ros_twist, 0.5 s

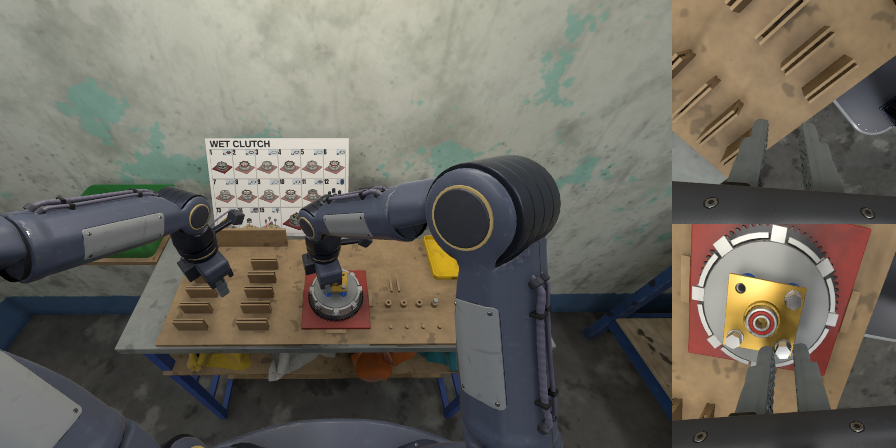R 445 19 113, 0 0 -100, -96 -27 0, 14. L 413 246 163, 0 0 -100, -71 -70 0, 24. Base. Camera 54 0 723, 70 -1 -72, -1 -100 0

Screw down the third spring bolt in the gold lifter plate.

right_twist: {linear: {x: -0.008, y: -0.011, z: 0.000}, angular: {x: 0.00, y: 0.00, z: 2.21}}
right_gripper: {position: 0.014}
left_twist: {linear: {x: 0.000, y: -0.001, z: 0.000}, angular: {x: 0.00, y: 0.00, z: 0.00}}
left_gripper: {position: 0.024}
cmd_vel: {linear: {x: 0.000, y: 0.000}, angular: {z: 0.000}}
